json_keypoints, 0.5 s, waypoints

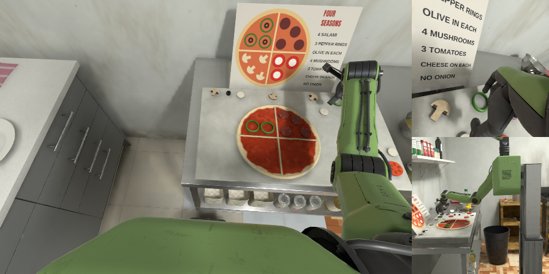R 625 -445 988, 0 0 -100, 69 -72 0, 37, tips 15 11 113, 15 82 114, 6 44 74, -10 40 66. Camera 114 4 1583, 47 3 -88, 7 -100 0
{"arm": {"points": [625.4, -445.6, 1108.1, 605.2, -424.9, 988.3, 644.4, -465.8, 988.0], "thumb": [14.8, 11.2, 113.1], "index": [15.1, 82.1, 113.7], "middle": [6.3, 43.7, 74.3], "ring": [-10.0, 40.0, 65.9]}}

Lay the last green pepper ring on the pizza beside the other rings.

{"arm": {"points": [634.1, -467.2, 1092.7, 614.3, -446.2, 972.8, 653.3, -487.6, 972.6], "thumb": [14.4, 11.0, 113.2], "middle": [6.3, 43.7, 73.9]}}
